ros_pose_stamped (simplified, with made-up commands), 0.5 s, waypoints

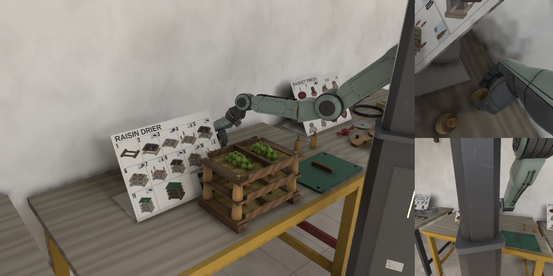R 140 730 52, 0 0 -100, -14 99 0, 38, tips 20 28 148, 31 85 150, 8 85 150, -13 49 80. Base. Camera -1239 168 782, 84 36 -41, 40 -92 1
pose: {position: {x: 0.1402, y: 0.7298, z: 0.0522}, orientation: {x: 0.072, y: -0.997, z: 0.001, w: 0.001}}
gripper: {position: 0.0379}
thumb: {thumb_x: 0.0196, thumb_y: 0.0276, thumb_z: 0.1485}
index: {index_x: 0.0307, index_y: 0.0846, index_z: 0.1498}
middle: {middle_x: 0.0082, middle_y: 0.0845, middle_z: 0.1496}
ring: {ring_x: -0.0135, ring_y: 0.0489, ring_z: 0.0796}
base: {forward: 0.0000, left: 0.0000, turn_left: 0.000}

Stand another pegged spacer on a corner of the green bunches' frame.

pose: {position: {x: 0.1402, y: 0.7300, z: 0.0471}, orientation: {x: 0.071, y: -0.997, z: -0.001, w: 0.000}}
gripper: {position: 0.0339}
thumb: {thumb_x: 0.0195, thumb_y: 0.0306, thumb_z: 0.1485}
index: {index_x: 0.0307, index_y: 0.0816, index_z: 0.1498}
middle: {middle_x: 0.0082, middle_y: 0.0815, middle_z: 0.1496}
ring: {ring_x: -0.0135, ring_y: 0.0489, ring_z: 0.0797}
